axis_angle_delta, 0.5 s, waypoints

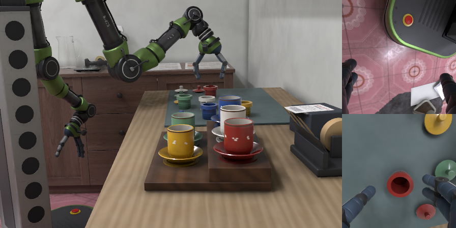R 557 -337 883, -1 -1 -100, -58 81 0, 74, tips 0 -46 145, 12 45 147, -12 45 147. L 218 279 484, -28 -11 -95, -92 -23 30, 126, tips 0 75 145, 12 -74 147, -12 -74 147. Base. Camera -596 -1468 1114, 62 75 -23, 76 -65 -3

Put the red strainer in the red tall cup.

right position: 1.4 1.1 -0.7; rotation: 0.16 -0.23 0.96 2.3; gripper: 7.4; thumb: 0.0 0.0 0.0; index: 0.0 0.0 0.0; middle: 0.0 0.0 0.0
left position: 0.0 0.0 0.0; rotation: 0.06 -0.99 0.12 0.1
base: 0.0 0.0 0.0
